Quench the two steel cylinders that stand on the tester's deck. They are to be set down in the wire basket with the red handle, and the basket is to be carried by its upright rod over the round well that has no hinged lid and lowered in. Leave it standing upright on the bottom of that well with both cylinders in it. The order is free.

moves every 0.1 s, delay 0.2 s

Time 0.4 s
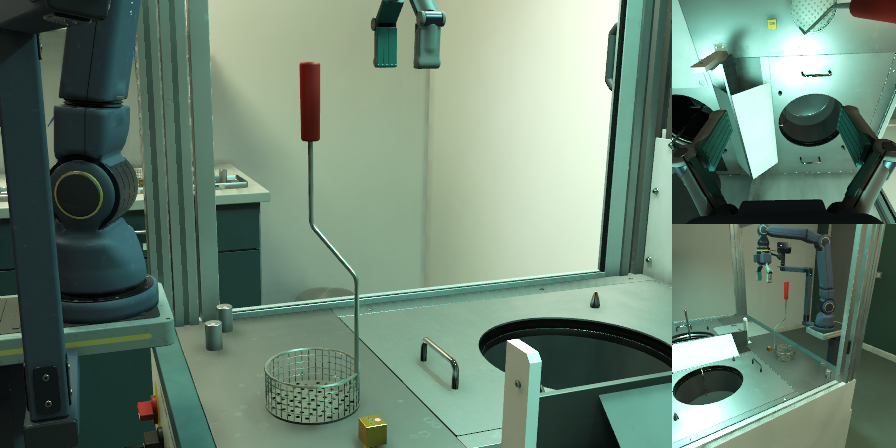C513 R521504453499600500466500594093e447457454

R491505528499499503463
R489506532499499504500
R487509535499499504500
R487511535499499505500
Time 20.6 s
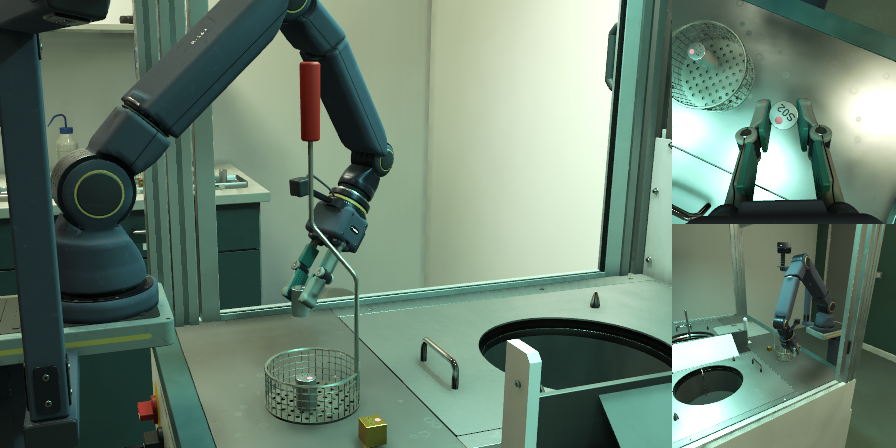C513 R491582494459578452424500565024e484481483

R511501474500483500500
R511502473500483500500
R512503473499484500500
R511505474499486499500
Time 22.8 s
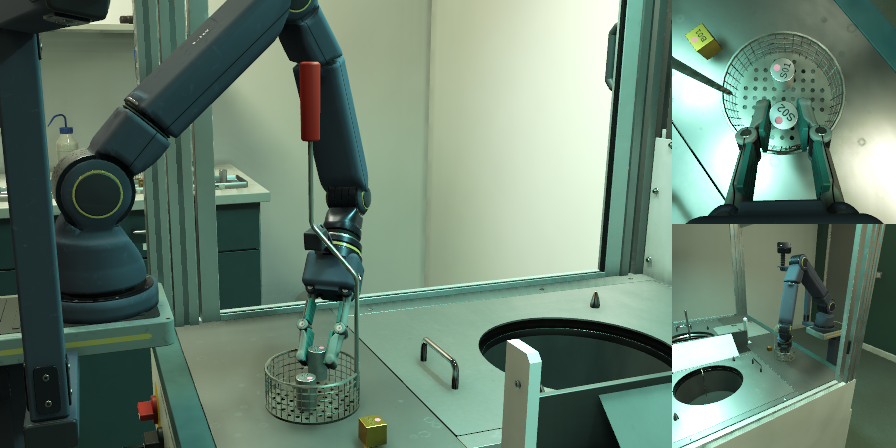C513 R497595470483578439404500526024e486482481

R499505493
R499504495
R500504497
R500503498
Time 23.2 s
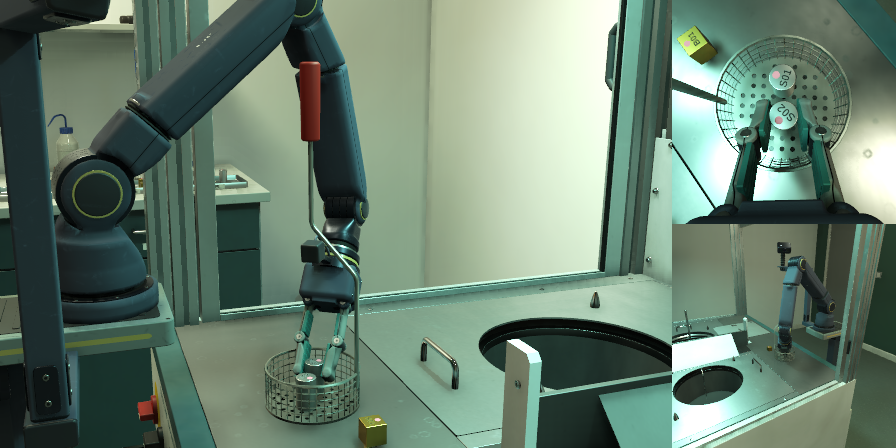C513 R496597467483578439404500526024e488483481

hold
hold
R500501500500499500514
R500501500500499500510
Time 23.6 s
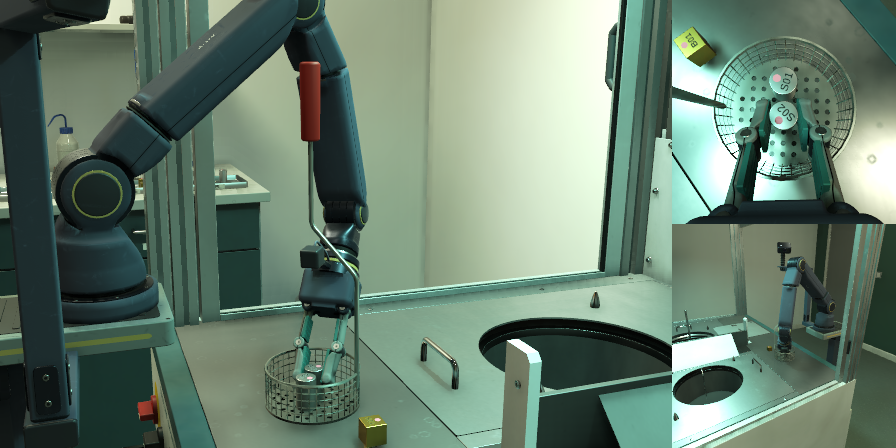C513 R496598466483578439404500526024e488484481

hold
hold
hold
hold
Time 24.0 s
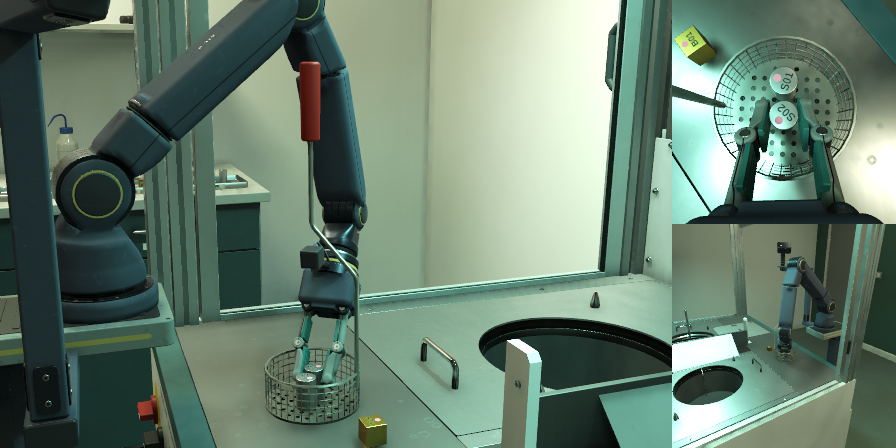C513 R496598466484578439403500526031e488484482

hold
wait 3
R500498501
R501496503
R501494505
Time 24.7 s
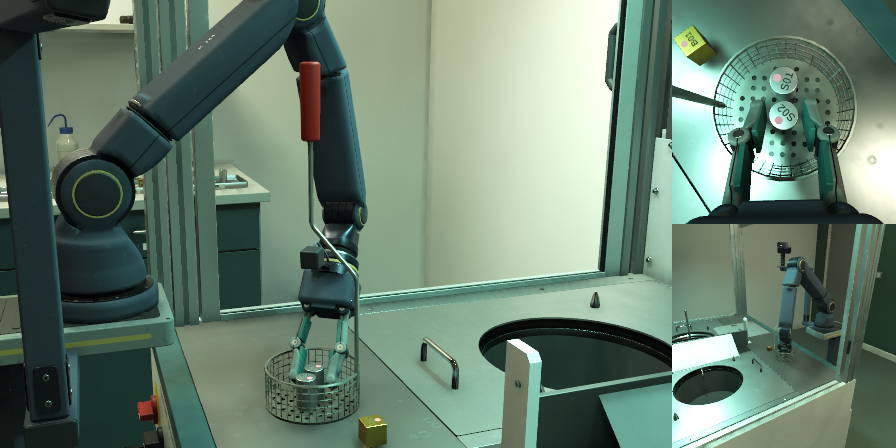C513 R496598466484578439403500526034e488484482

R502492506
R503489508
R502486510
R502483511499500500500
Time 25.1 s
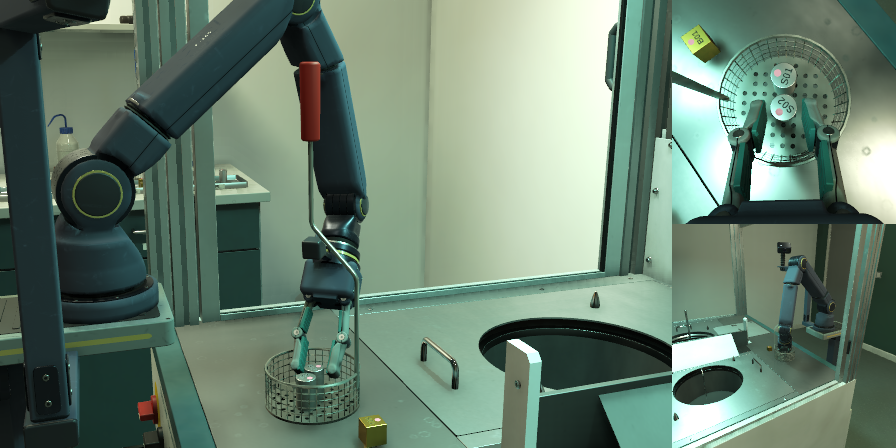C513 R497594469484578439403500526034e486482481

R503482510498499501500
R502483508498498501500
R500484506498498501500
R500489504
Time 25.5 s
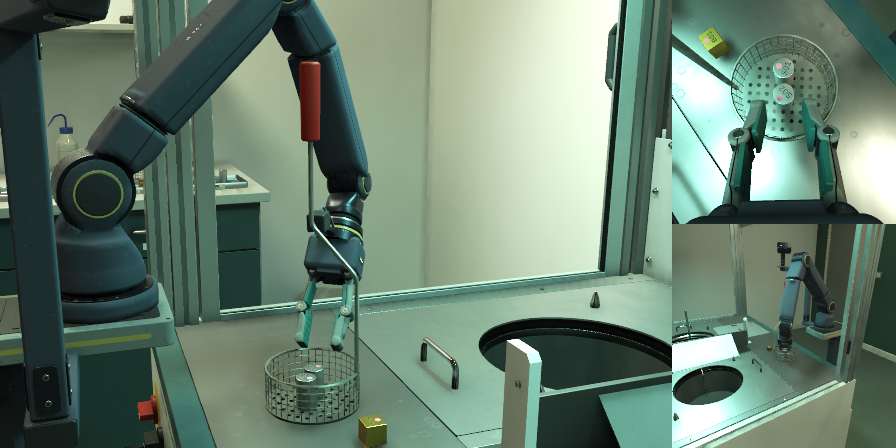C513 R497587473485576437403500524034e482478481

R501493502499499500500
hold
hold
R500500500
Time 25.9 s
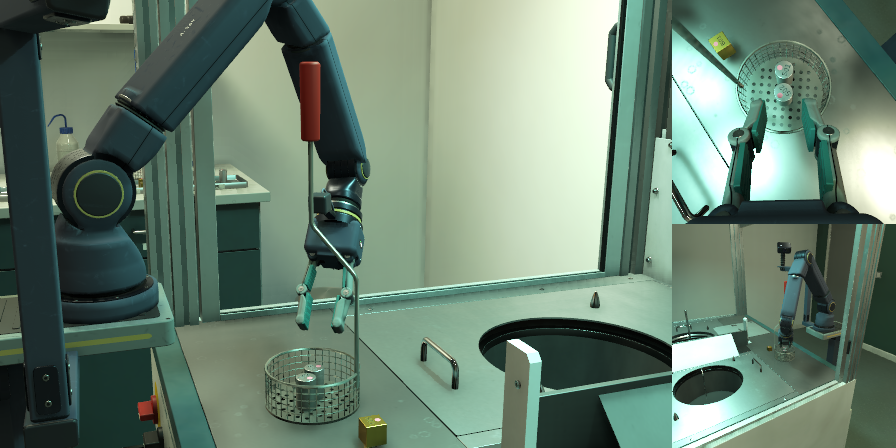C513 R498583474485575436403500522034e480477481

hold
R500499500500500500522
R499495501499499500500
R498490502498497500500
R497480503497493501500
R496471504496490501500
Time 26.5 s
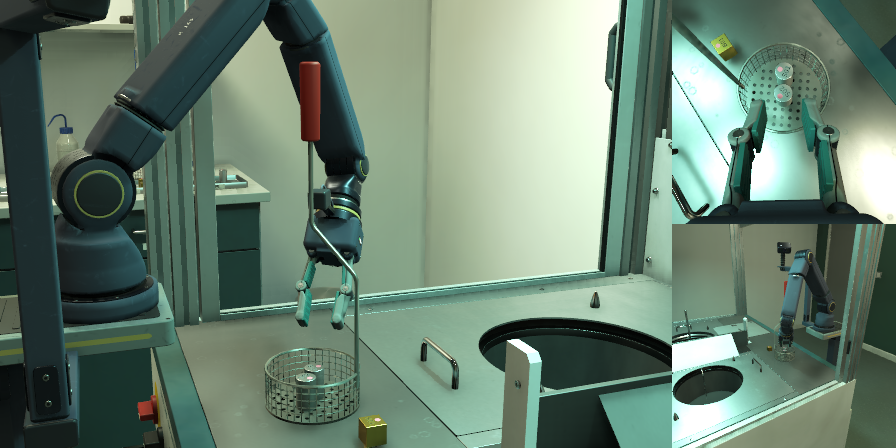C513 R497581475487574435402500520035e479475481

R495466505495489501500
R494462504493488501500
R495460502493487500500
R496460500493486500500
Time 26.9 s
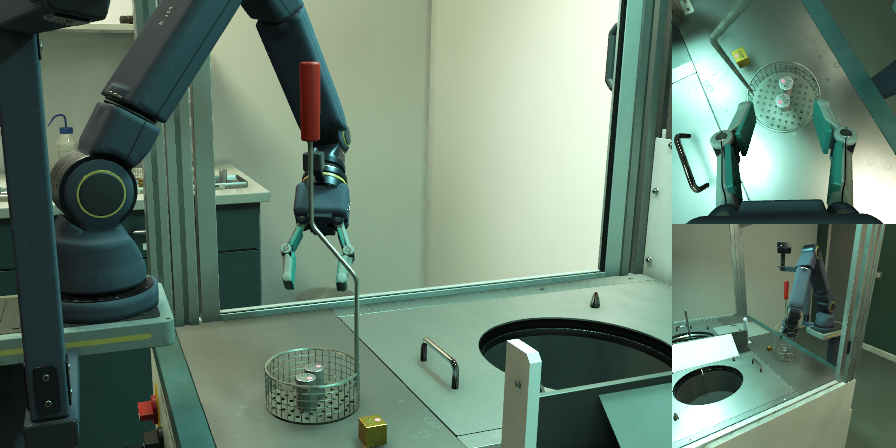C513 R495566477497569428400500504056e469469479

R496461498493486500500
R495461497493486500500
R495462497493486499500
R494463497493486498500
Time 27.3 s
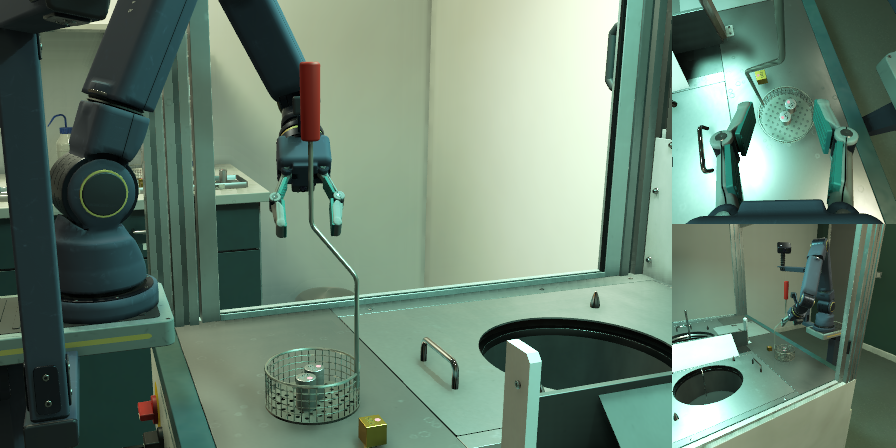C513 R493548476514562423402500482056e456462473

R494463496493486498500
R495463495493486498500
R497464494495488499500
R499465493496491499500
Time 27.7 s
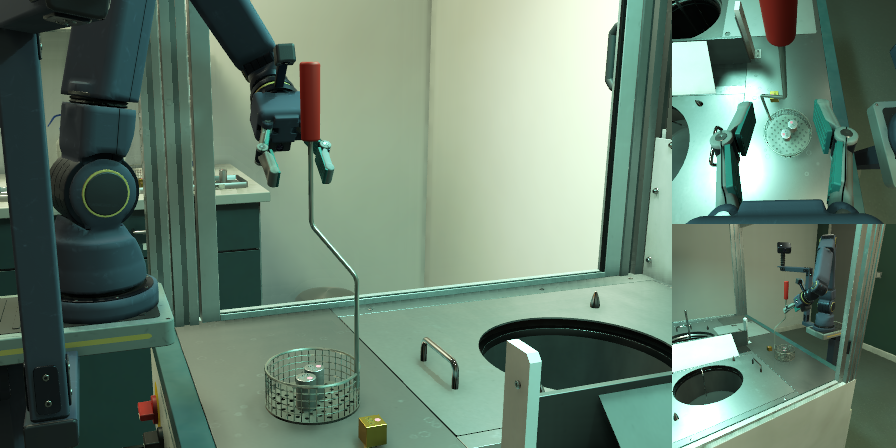C513 R491531475533554423408501461056e443457465

R503470489497494499500
R506476486498496499500
R508482485498497499500
R508488485
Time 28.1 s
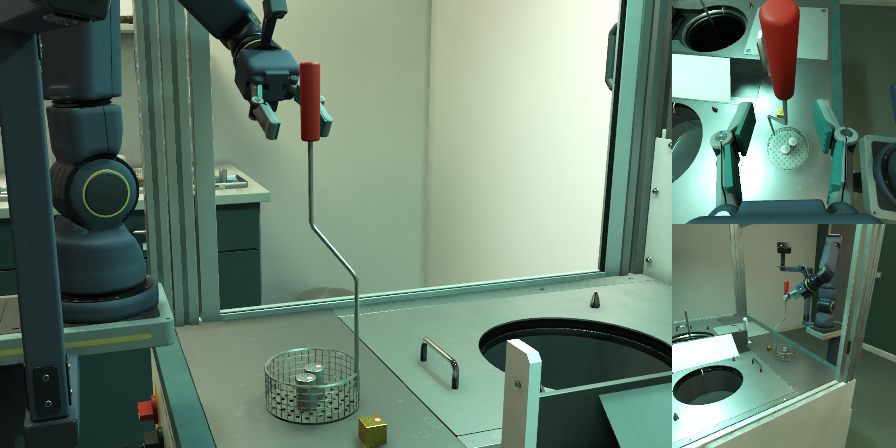C513 R492518470542551425413500451056e432456456

R506493487
R505496490
R504497494
R503498496
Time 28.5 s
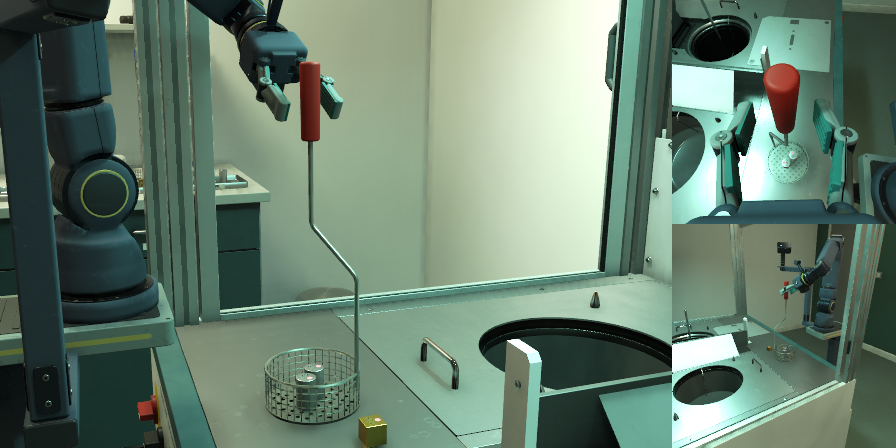C513 R495514464543550425413500450056e428456453

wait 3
R500500500500500500460
R500500500500500500460
R500500500500500500460
hold
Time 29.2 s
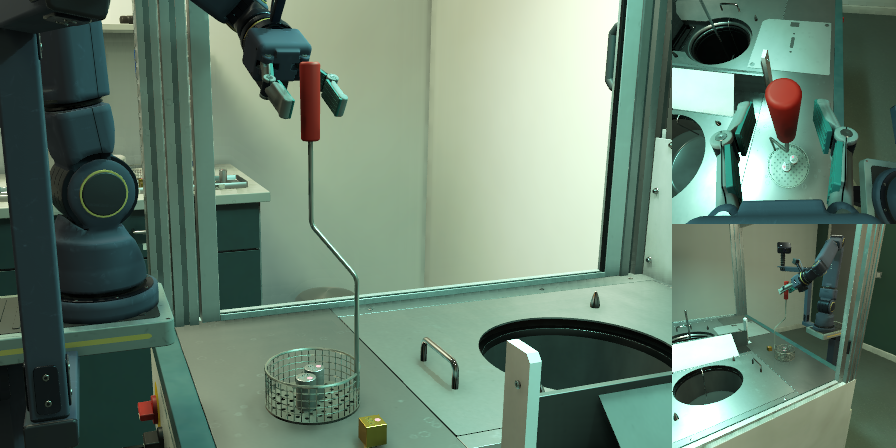C513 R496514463543550425413500450056e428456453

R500500500500500500460
R500500500500500500460
R500500500500500500462
hold
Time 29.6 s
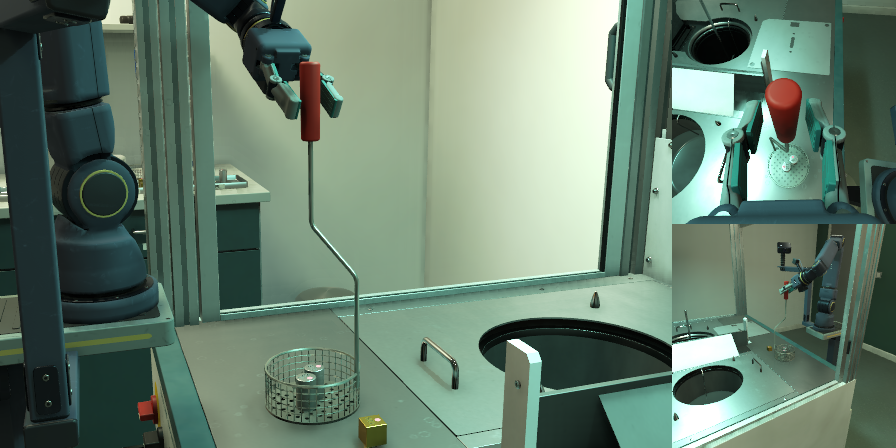C513 R496514463543550425413500450033e428456453

hold
hold
hold
hold
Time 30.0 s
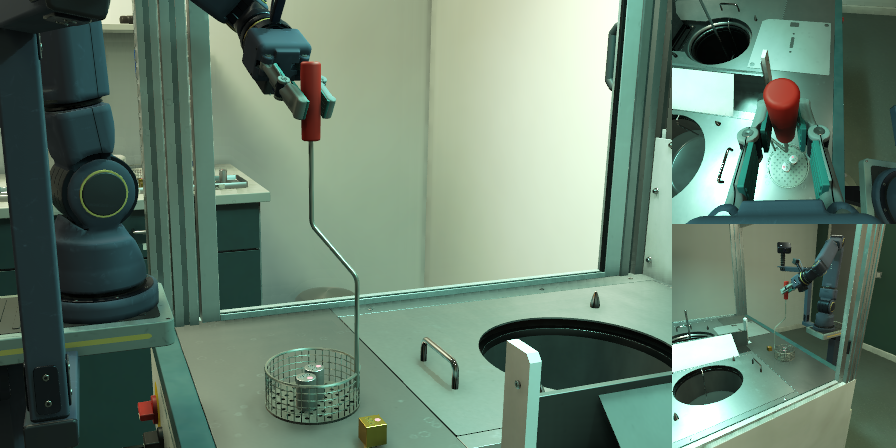C513 R496514463543550425413500450022e428456453

R500499500
R500498500
R501494500
R501490500
R500487500
R501483501
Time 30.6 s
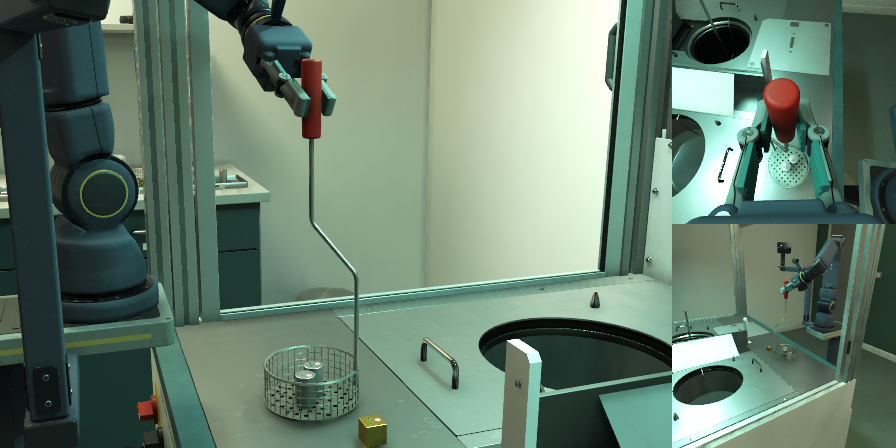C513 R496512463543551425413499450021e427457452

R503481501
R505482502500499499500
R507483502
R508484503499498499500
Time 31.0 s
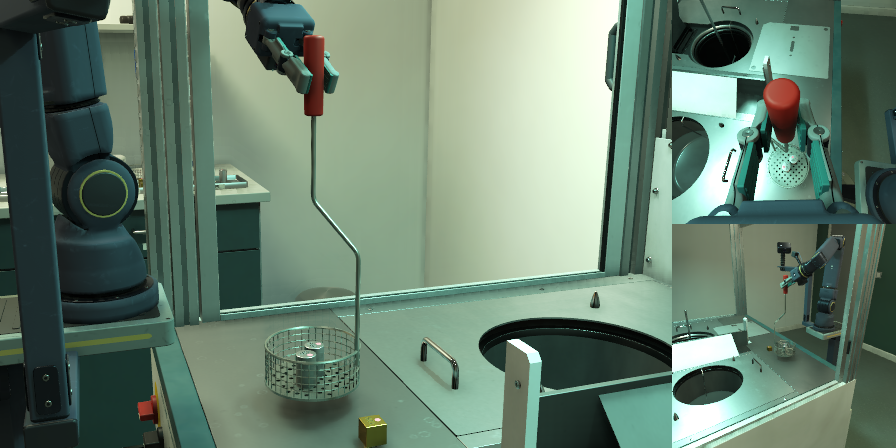C513 R497505464543551425414499450021e426457451

R508486504499498499500
R508488504500498499500
R508490504500498499500
R507492503500498499500
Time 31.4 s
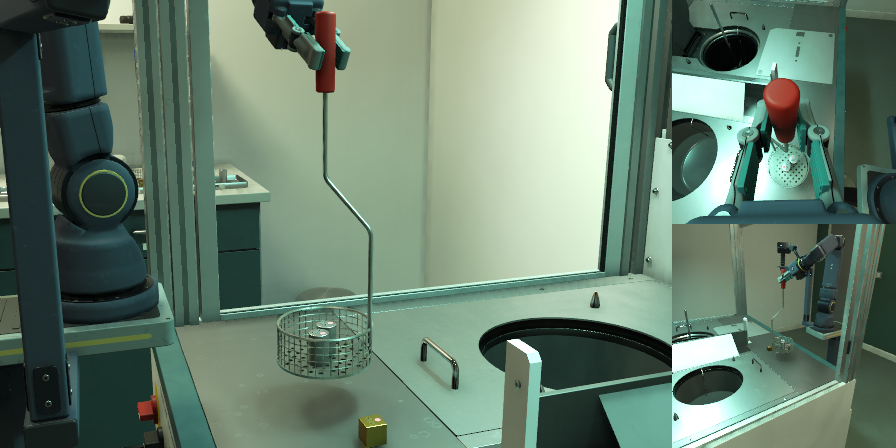C513 R501499465545550426415500448021e427457452

R504495502
R502497502500499500500
R501498501499499500500
R500498501
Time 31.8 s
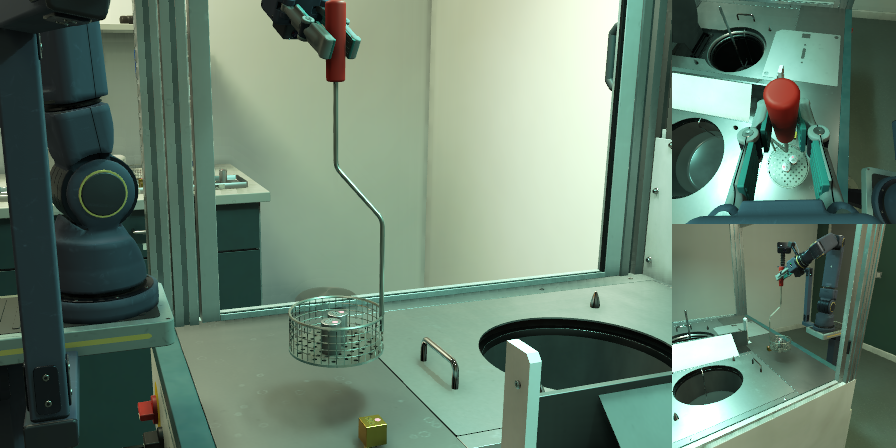C513 R503497466547550427416500446021e428457452

hold
hold
R502499501
R504499502
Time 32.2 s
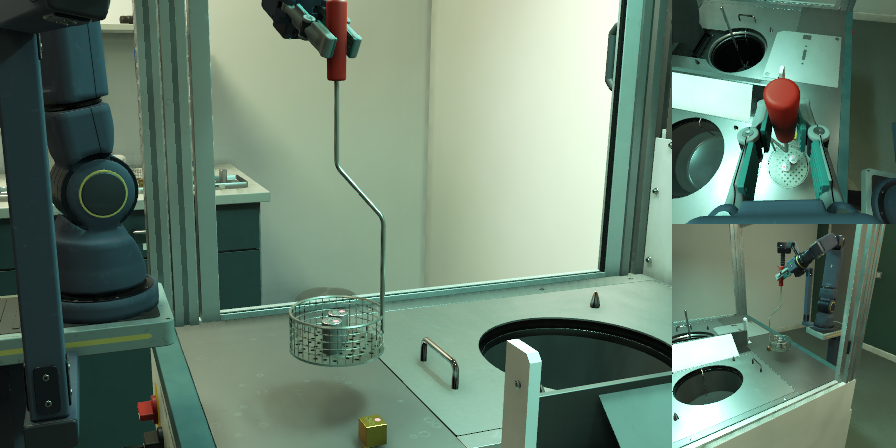C513 R503497466547550427416500445021e428457452

R506499503500499500500
R509499504500498500500
R513499506500497500500
R515499507499497499500
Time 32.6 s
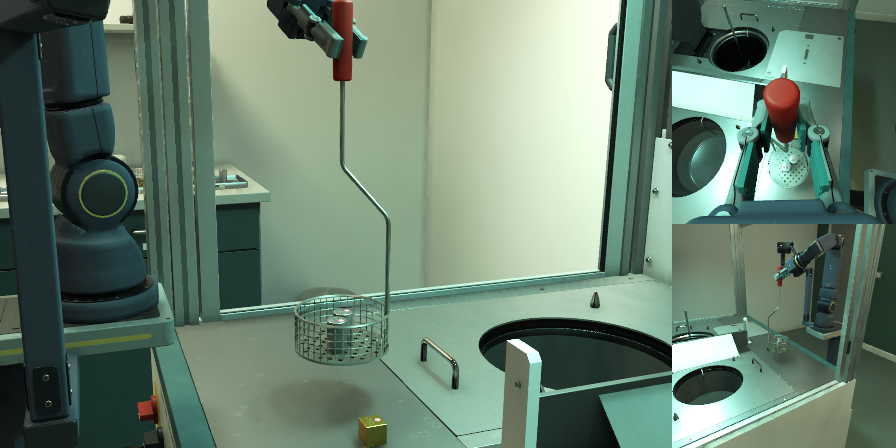C513 R506497468548550428417500444021e430456454

R519499509500496499500
R522499510500495500500
R526499511500495500500
R528498512499495500500
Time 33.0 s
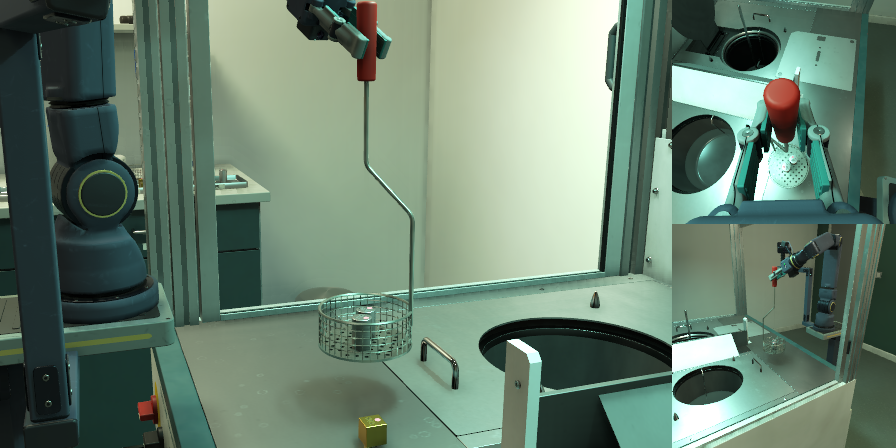C513 R514497472552550431420500440021e435456457

R530498514500494499500
R531499514500493499500
R531499513500493499500
R531498512499493500500
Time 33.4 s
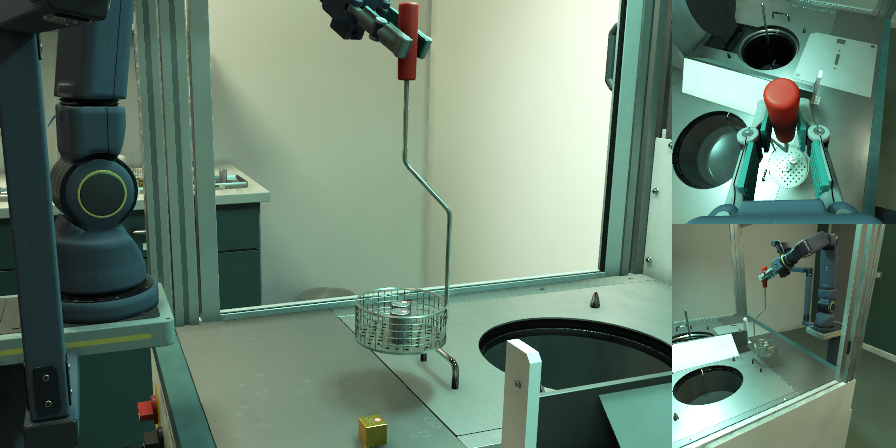C513 R528497478558550436426500433021e443457462

R532499513500493500500
R532499514500493499500
R532499514500493499500
R532499514500493500500
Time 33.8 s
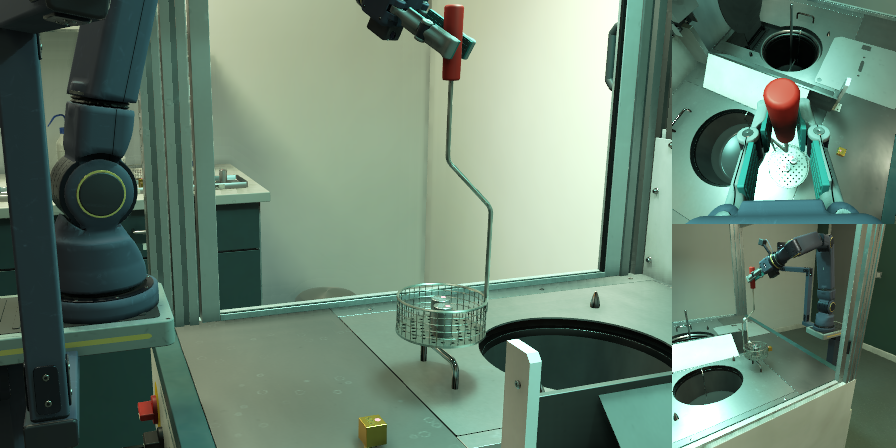C513 R542497484564550442433500426021e451459466

R532499514500493499500
R533499515500492499500
R532501514500492499500
R530503513500492500500
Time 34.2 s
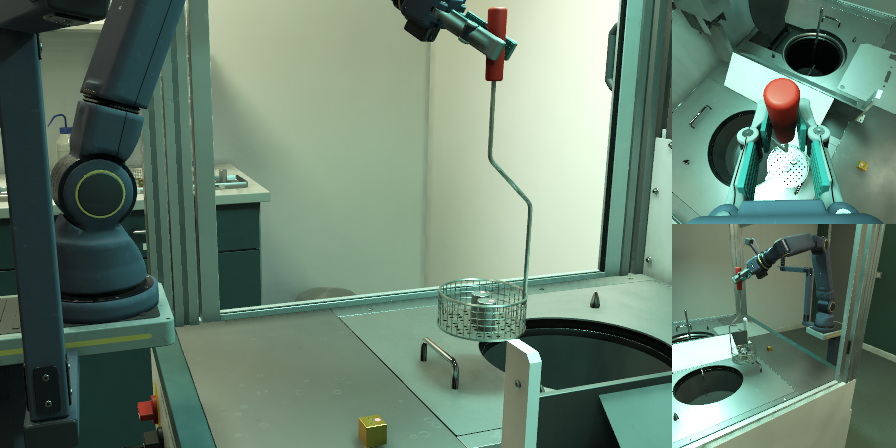C513 R557498490570550449441500419021e461463471

R531503513500492499500
R531503514500492499500
R531504515500492499500e523513504
R531506515500492500500
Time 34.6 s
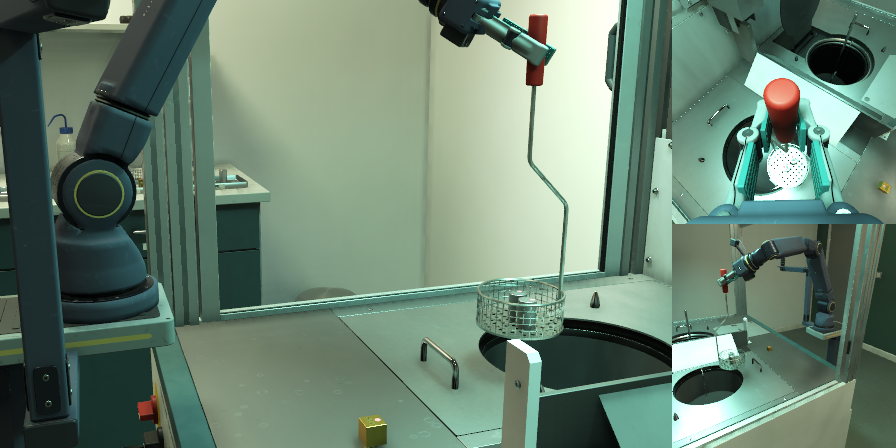C513 R571500497575550457450500413021e469467475

R531509515500492500500
R529511515500493499500
R523518512500494499500
R515524509500496500500
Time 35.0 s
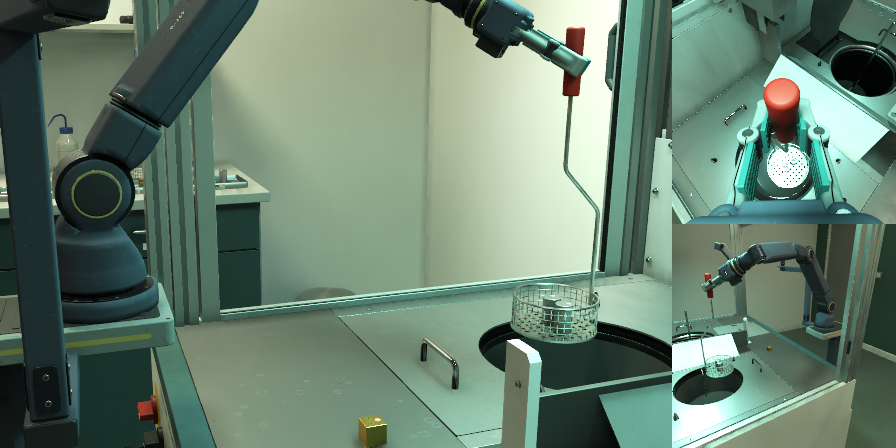C513 R585505503580550465460500408021e480475478

R510529506500497500500
R507531504
R505531502500499501500
R503530502
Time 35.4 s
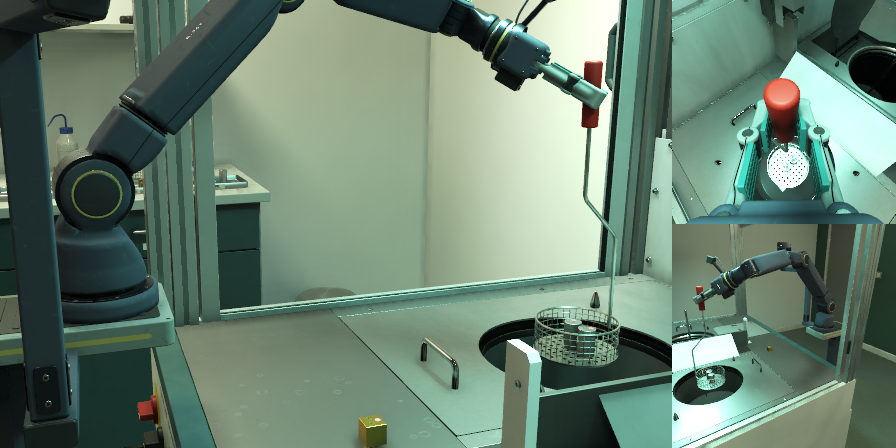C513 R591518506582549469464501407021e484479480

R502527500500499501500
R500523499
R500519500
R499517500
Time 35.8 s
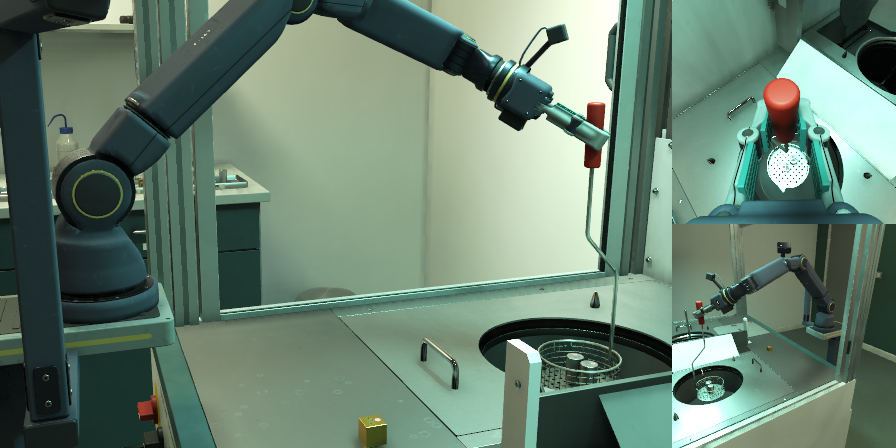C513 R592530506582549471466501406021e487482481

R499513500
R499509500
R499506500
R499503500
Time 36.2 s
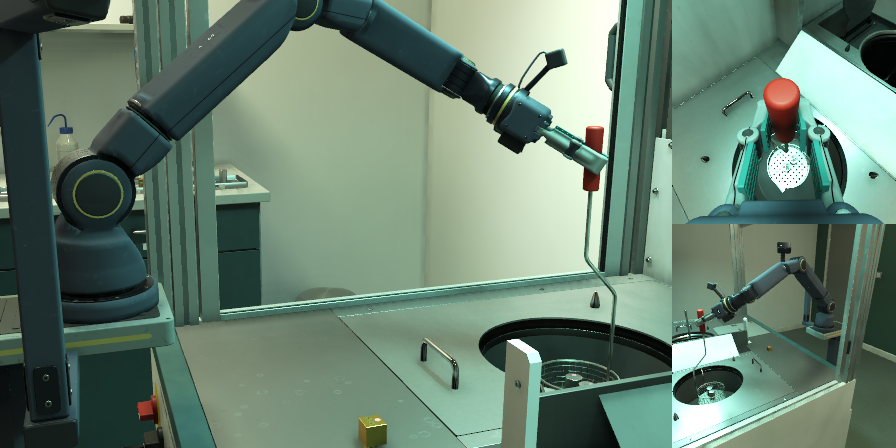C513 R592537506582550470466500406021e488484482

hold
hold
R500498500
hold
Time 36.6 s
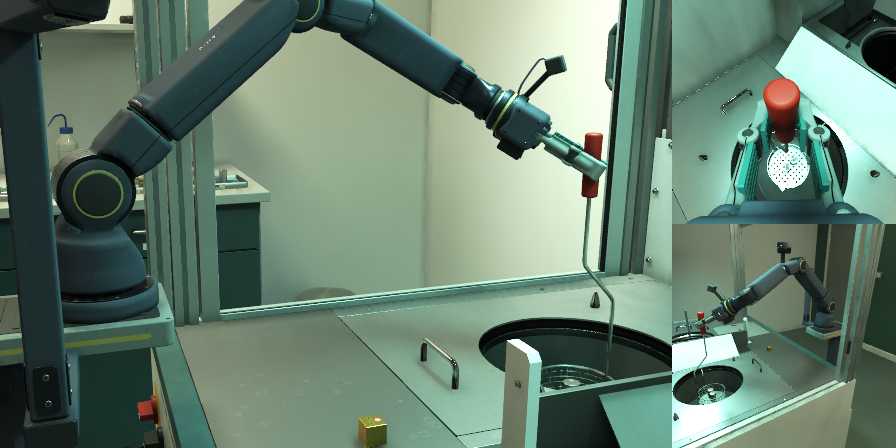C513 R592538507581550470466500406021e488484483

hold
R499500501
R499502500
R500505500
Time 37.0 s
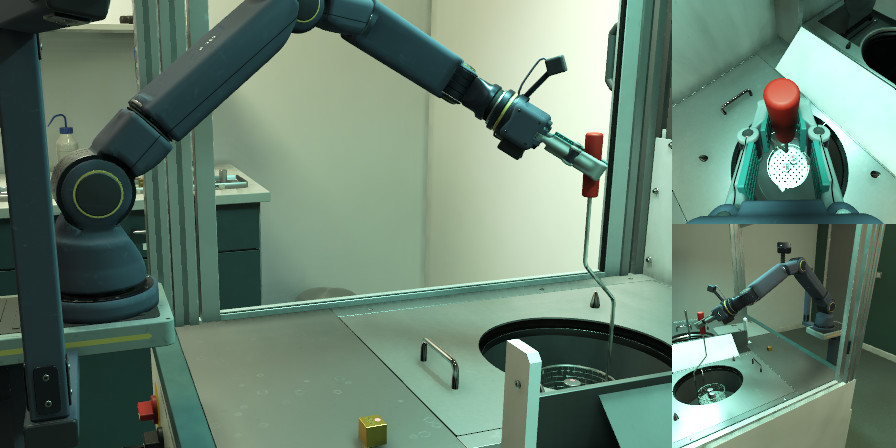C513 R592538507581550470466500406021e488484483

R500507500
R499511500
R499513500
R500516500499500501500
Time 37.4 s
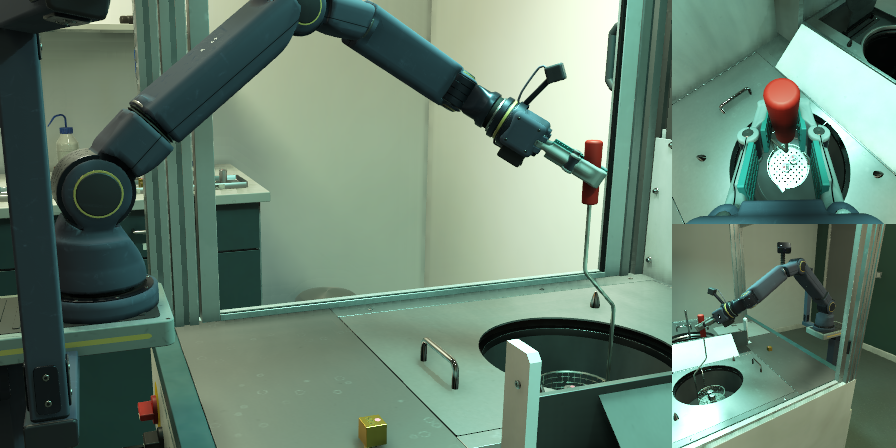C513 R592542506582550471466501406021e489486484

R500517499
R500517499500500501500
R499517501
R498518501
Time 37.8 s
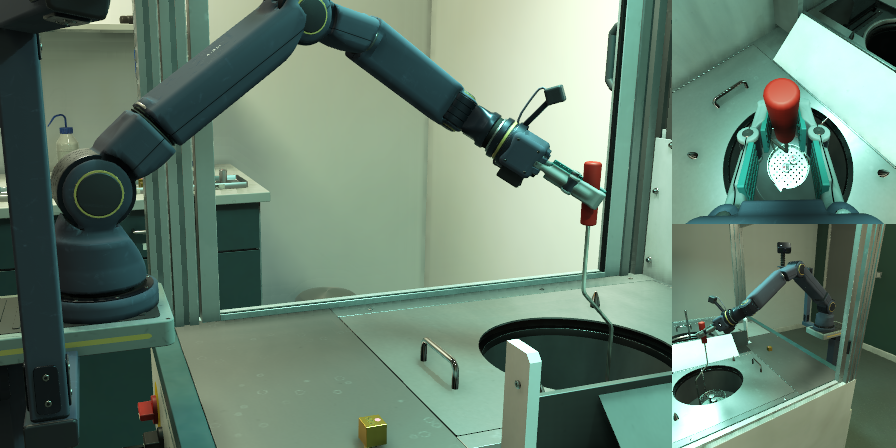C513 R592550506582550470466500406021e490489485

R498517500
R499517499
R500517500e506509501
R500517501e506509501
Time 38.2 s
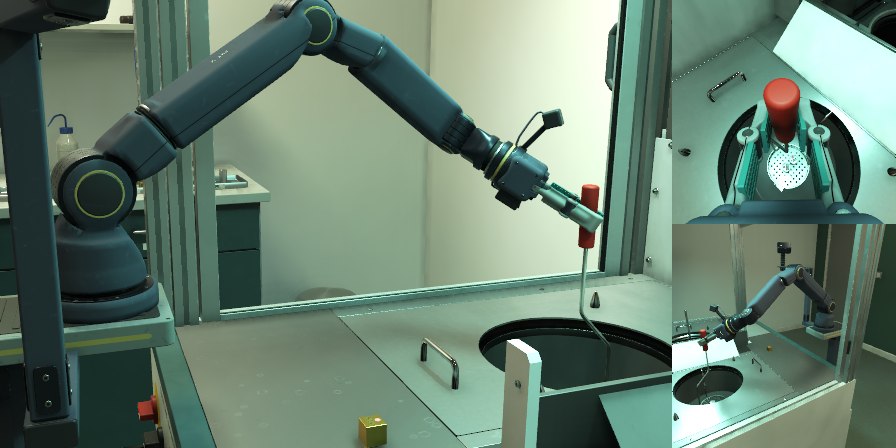C513 R592559506582550470466500406021e492492487

R499516501e505509502
R499514501
R498514500
R499512499
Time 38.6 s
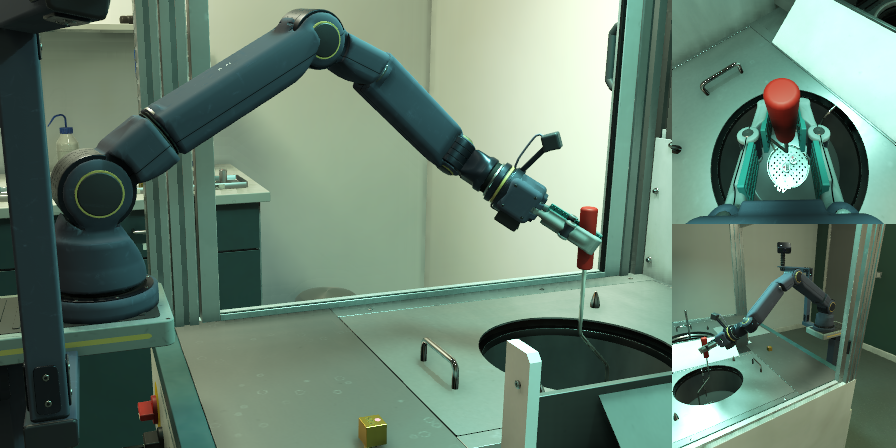C513 R592566507582550470466500406021e494496489

R499511499
R499508500
R500507500
R500506500
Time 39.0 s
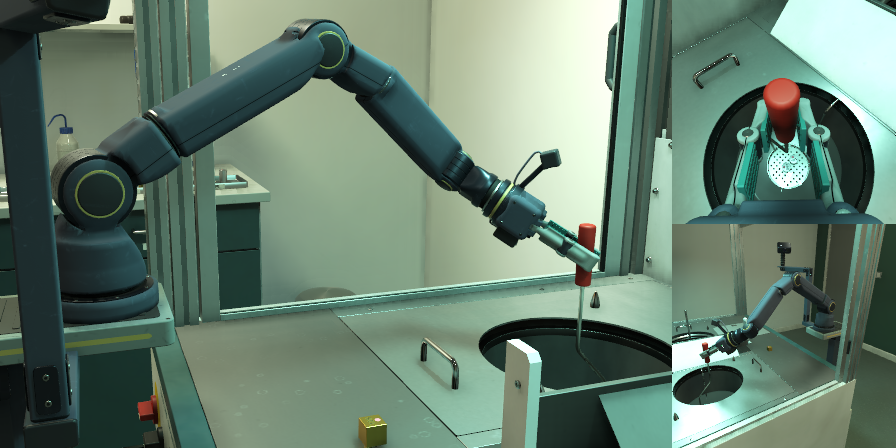C513 R592572507581550470466500406021e495499490

R499504500
R499502500
hold
hold
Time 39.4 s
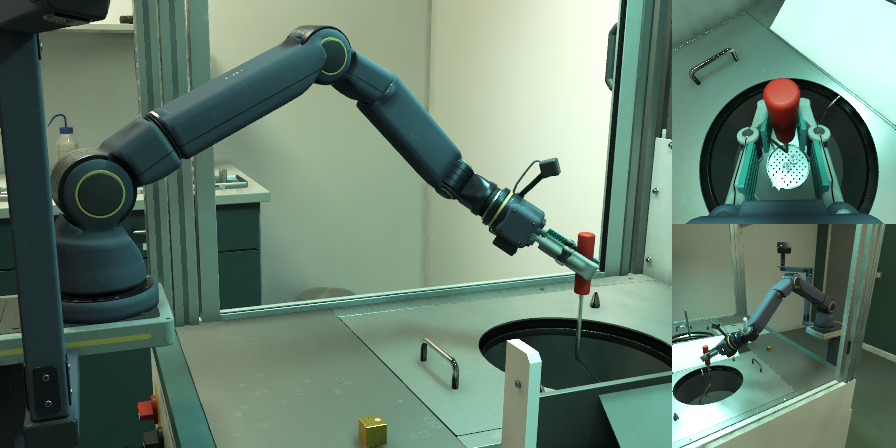C513 R592574507581550470466500406021e496500490

hold
R500500499
R500501499
hold
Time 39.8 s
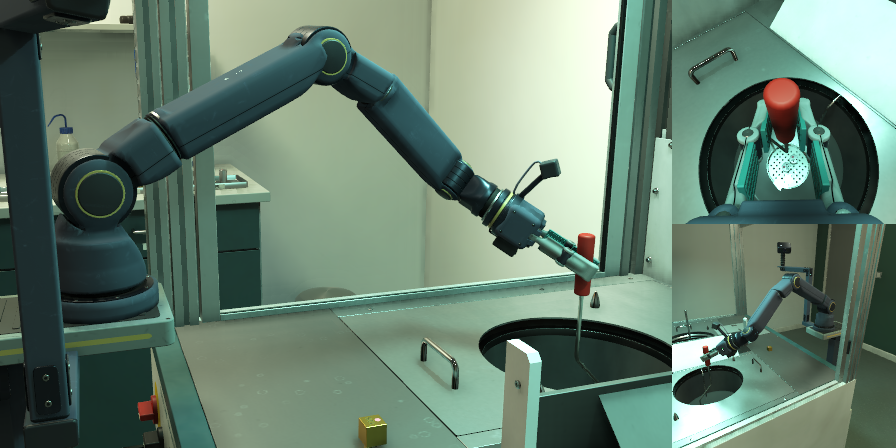C513 R592574506581550470466500406021e496500490

R499500501
hold
hold
R500499500500500499500
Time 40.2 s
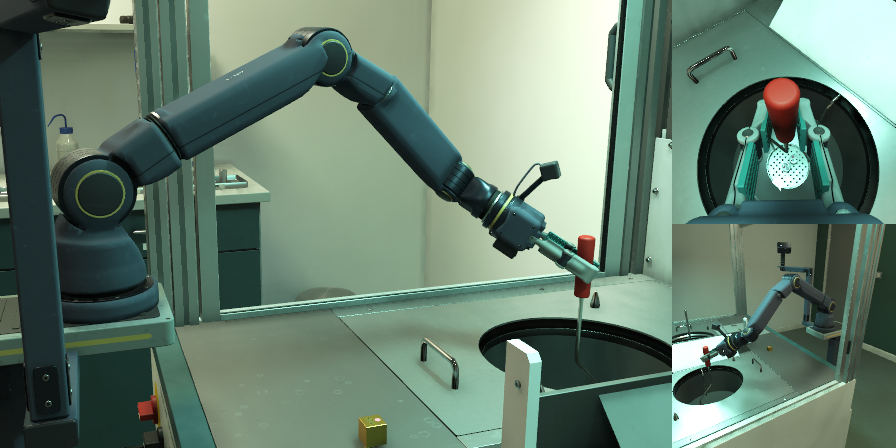C513 R592575506581550470466500406021e496501490

hold
hold
R499500500
R500502500
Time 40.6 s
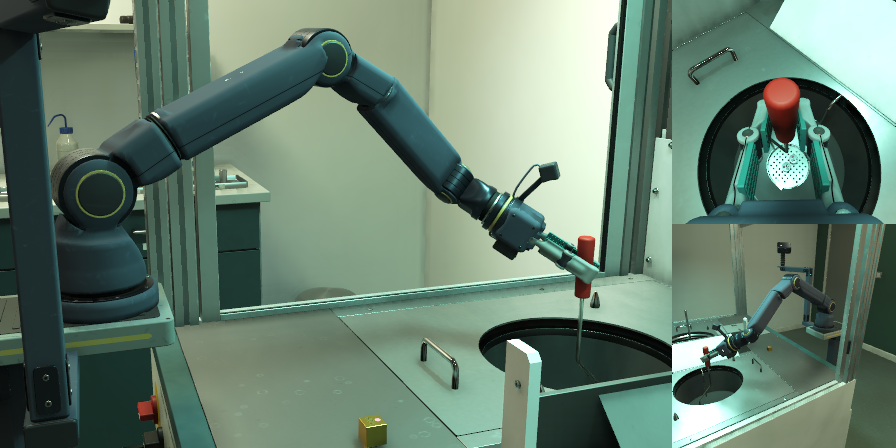C513 R592575506581550470466500406021e496501491

R500505500
R499507500
R499508500
R500509501
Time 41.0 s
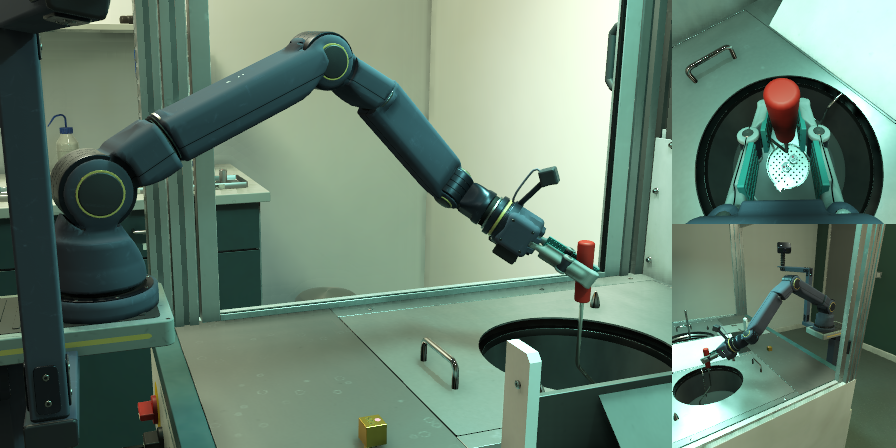C513 R592578506582550470466500406021e497502491

R500509501
R499508500500500501500
R499506500
R499505500
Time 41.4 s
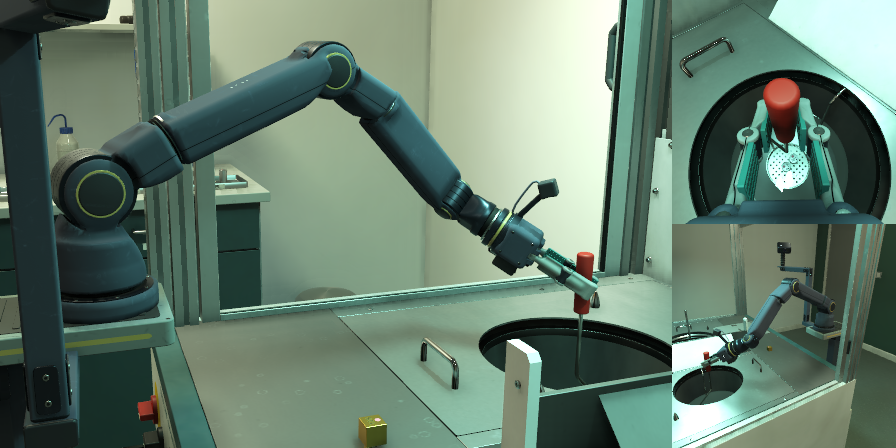C513 R592582506581550470466500406021e498505492

R500503501
R500502501
hold
R500500500
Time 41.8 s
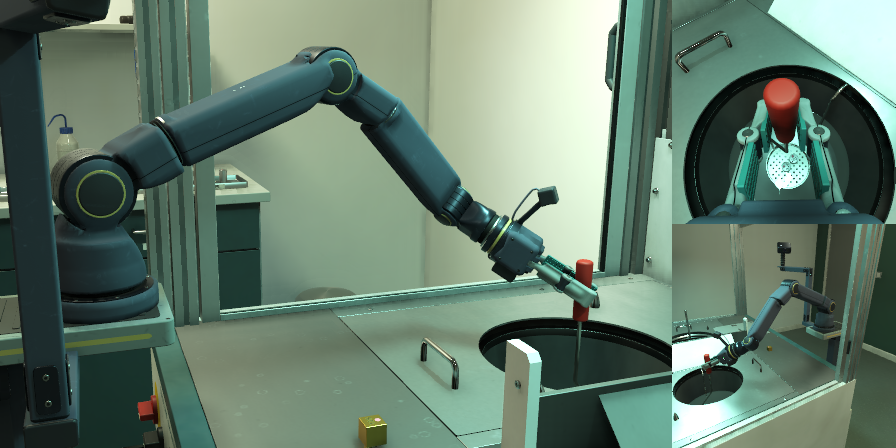C513 R592584507581550470466500406021e498507493

R500499500500500499500
hold
hold
R499500500
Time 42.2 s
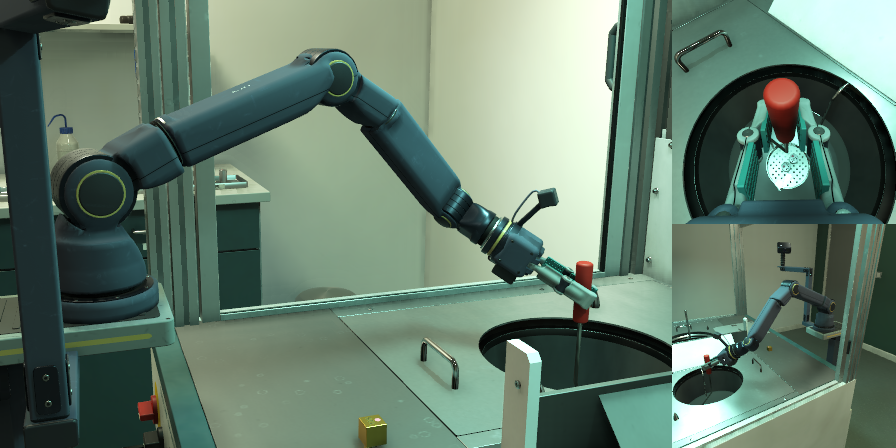C513 R592585507581550470466500406021e498507493

R500500500
R499501500
R499501500
hold
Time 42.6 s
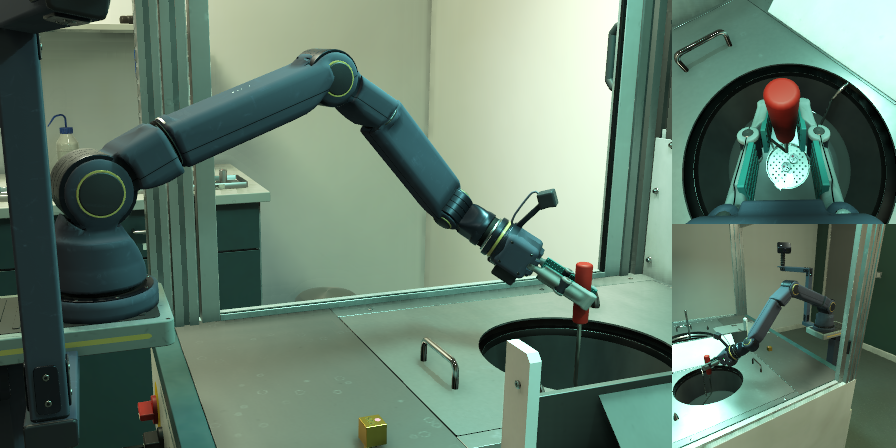C513 R592585507582550470466500406021e498507493

R500499500
hold
hold
R500500500500500500538
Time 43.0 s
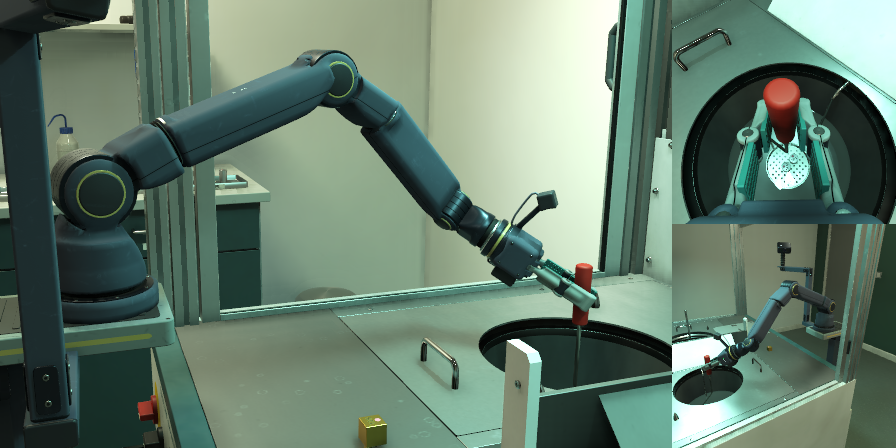C513 R592586507582550470466500406021e498508493

hold
hold
hold
hold
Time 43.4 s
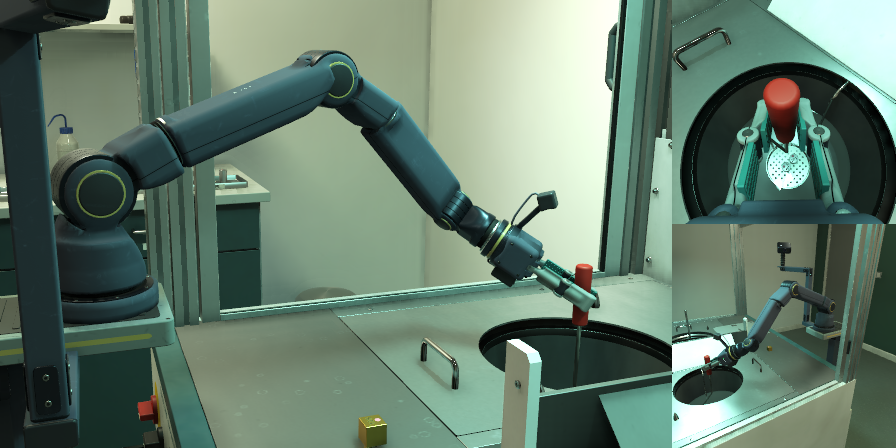C513 R592586507582550470466500406021e498508493

hold
hold
hold
hold
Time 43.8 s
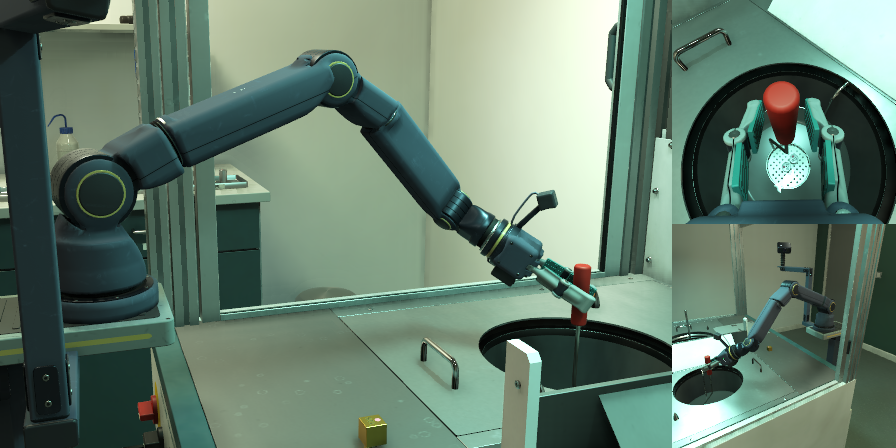C513 R592586507582550470466500406048e498508493

hold
hold
hold
R498498501500500500536
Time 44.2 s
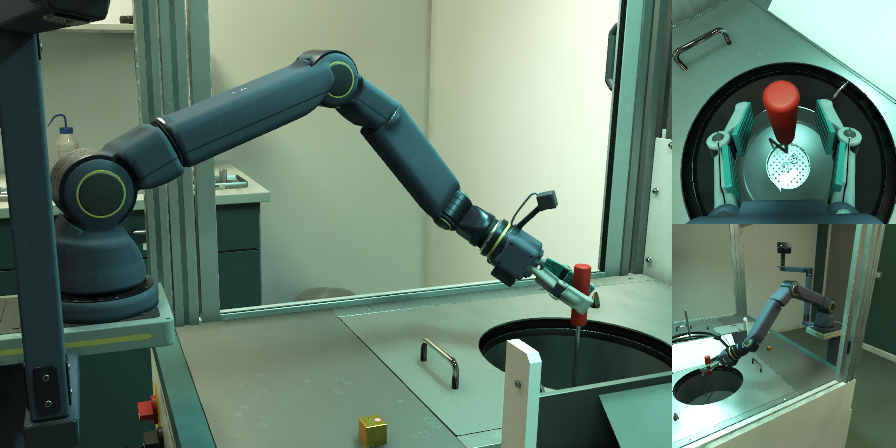C513 R592586507582550470466500406060e498508493

R495495502
R490490504
R486486505
R482482507
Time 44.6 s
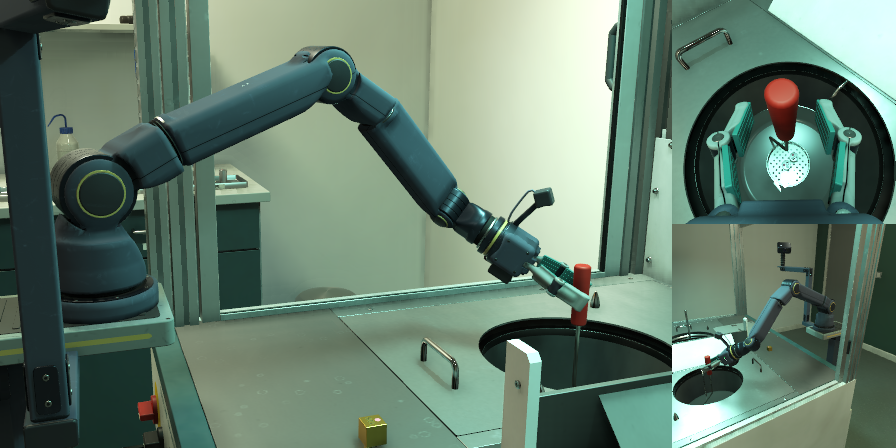C513 R589583508582550471466500406060e497505493

R478478508
R475475509
R473474510
R474474510
